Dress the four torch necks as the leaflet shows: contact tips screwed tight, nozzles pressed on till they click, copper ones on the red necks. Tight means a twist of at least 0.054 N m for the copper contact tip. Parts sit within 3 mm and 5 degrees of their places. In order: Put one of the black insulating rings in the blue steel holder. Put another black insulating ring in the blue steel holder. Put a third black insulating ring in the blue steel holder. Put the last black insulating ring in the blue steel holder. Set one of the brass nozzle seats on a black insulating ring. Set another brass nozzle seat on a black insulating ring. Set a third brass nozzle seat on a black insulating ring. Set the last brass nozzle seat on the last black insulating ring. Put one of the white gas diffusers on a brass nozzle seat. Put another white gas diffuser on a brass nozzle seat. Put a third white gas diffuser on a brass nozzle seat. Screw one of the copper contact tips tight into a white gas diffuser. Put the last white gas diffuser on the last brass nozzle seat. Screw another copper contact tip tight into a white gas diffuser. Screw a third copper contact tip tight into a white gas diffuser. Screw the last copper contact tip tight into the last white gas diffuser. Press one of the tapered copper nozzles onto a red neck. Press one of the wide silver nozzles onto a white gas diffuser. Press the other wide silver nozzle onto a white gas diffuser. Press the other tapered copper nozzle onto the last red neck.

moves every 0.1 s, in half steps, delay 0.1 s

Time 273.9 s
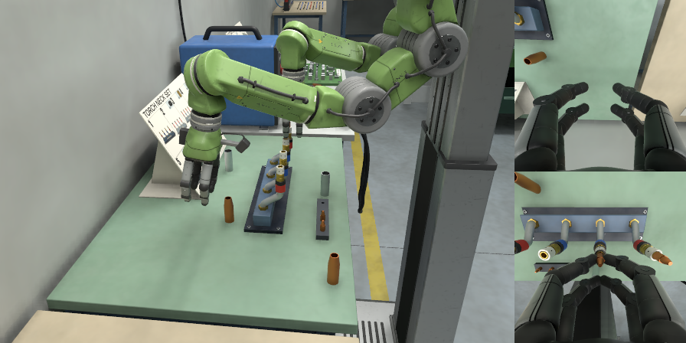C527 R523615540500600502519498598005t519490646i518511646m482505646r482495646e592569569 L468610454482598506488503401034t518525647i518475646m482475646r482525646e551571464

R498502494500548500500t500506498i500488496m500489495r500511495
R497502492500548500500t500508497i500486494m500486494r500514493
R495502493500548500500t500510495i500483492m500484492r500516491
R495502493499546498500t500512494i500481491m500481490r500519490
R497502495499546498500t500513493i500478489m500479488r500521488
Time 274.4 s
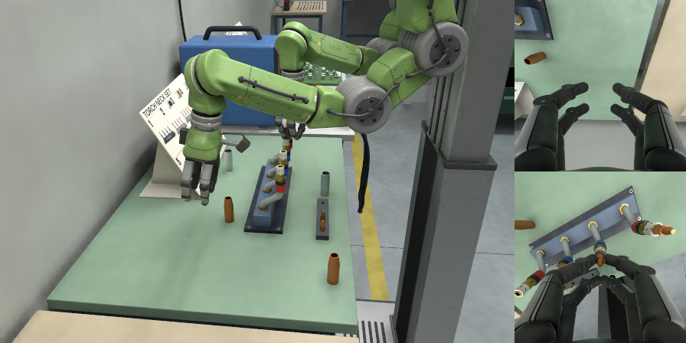C527 R522615538501600502560498580006t519490646i518512646m482506646r482495646e589572569 L468610454482598506488503401034t518525647i518475646m482475646r482525646e551571464

R495502496500548500500t500515493i500476488m500477487r500523487
R495502496500548500500
R495500496500548500500
R494502499500548500500
R494502499500546500500
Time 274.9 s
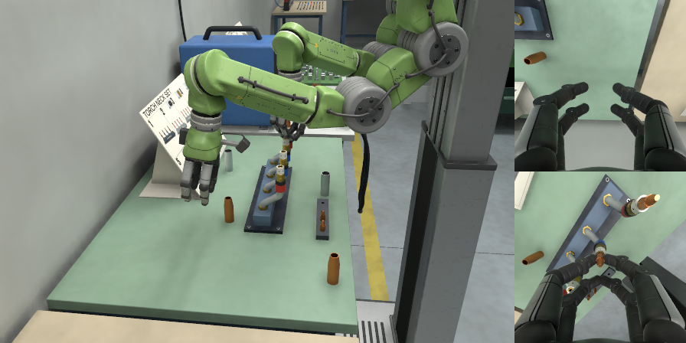C527 R521615537501600501589498545005t519490645i518511646m482505646r482495646e587574567 L468610454482598506488503401034t518525647i518475646m482475646r482525646e551571464

R493502500500546500500
R493502500500548500500
R494502502500548500500
R492502503500548500500
R494502502500548500500e496498498
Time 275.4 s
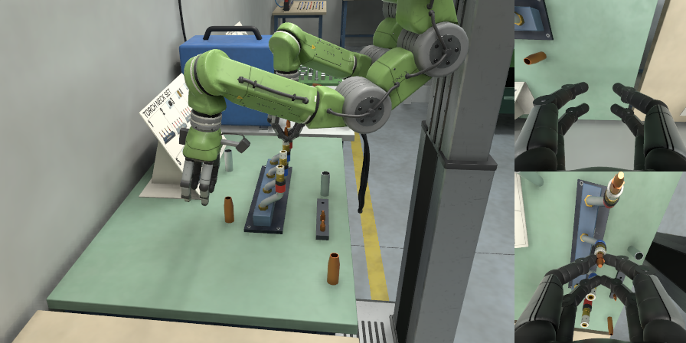C527 R519615536502600501600498501005t519490645i518511646m482505646r482495646e584577566 L468610454482598506488503401034t518525647i518475646m482475646r482525646e551571464

R495500503500546500500
R495500503500546500500
R496500505500548500500e497500500
R496500505500548500500e499498498 Le500508500
R496500505500548500500e497498500
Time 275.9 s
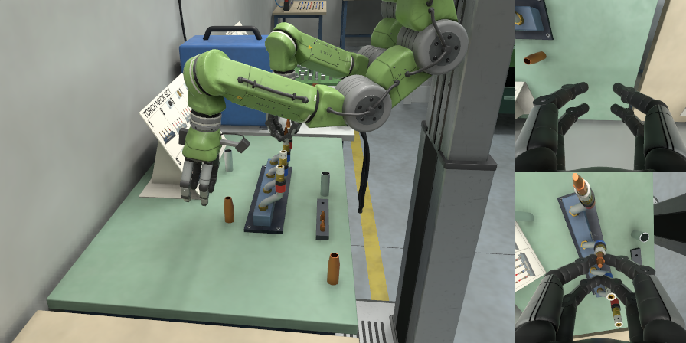C527 R516615536502600500591498458005t519490646i518511646m482505646r482495646e583576566 L468610454482598506488503401034t518525647i518475646m482475646r482525646e551571464

R496500505500548500500e499498498
R497500507498548501500
R499498508498548501500t500512495i500480491m500481490r500519490
R499500508500546500500t500514493i500478489m500478488r500522488e500500500
R499500508500546500500t500515493i500477488m500477487r500523487e500498500
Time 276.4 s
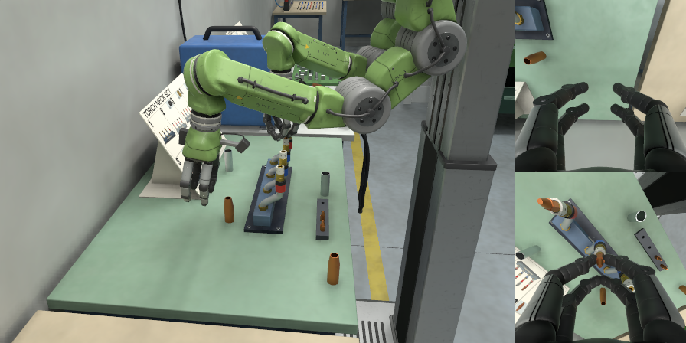C527 R515615537502600499563498422006t518489646i518511646m482505646r482495646e582576565 L468610454482598506488504401034t518525647i518475646m482475646r482525646e551571464

R501500509500548500500
R501498509500548500500e500498500
R503498508500546500500e503498500
R504498509500548500500e503500500
R503498508500548500500e503496500
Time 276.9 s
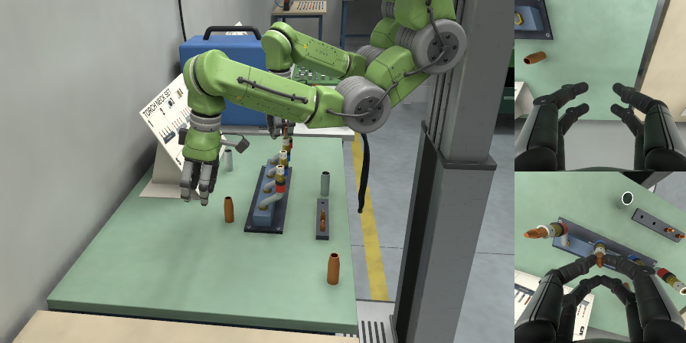C527 R513615539501600498522498402005t518489646i518511646m482505646r482495646e583576565 L468610454482598506488504401034t518525647i518475646m482475646r482525646e551571464

R505500507500546500500
R505500507500546500500
R506500508500548500500
R507500507500548500500e506498501
R507500507500548500500e506496501
